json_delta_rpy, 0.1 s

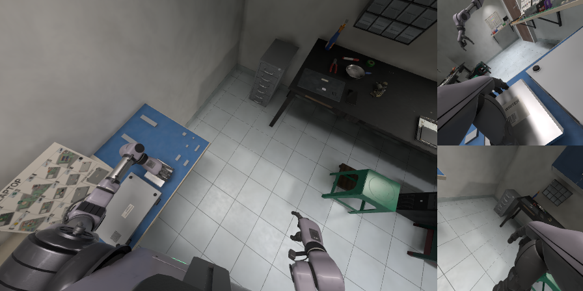R 231 -331 978, 0 0 -100, 100 0 0, 56, tips 15 -2 124, 25 95 126, 5 44 74, -11 40 66, -27 38 60. L 253 410 831, -1 -3 -100, 23 97 -3, 96, tips 16 22 118, 27 -116 118, 5 -116 120, -17 -116 116, -43 -115 94. Base. Head 19 69. Camera 213 18 1710, 34 12 -93, 32 -95 0

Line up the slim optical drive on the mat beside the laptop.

{"left": {"position": {"x": -0.7, "y": -0.1, "z": -1.2}}}
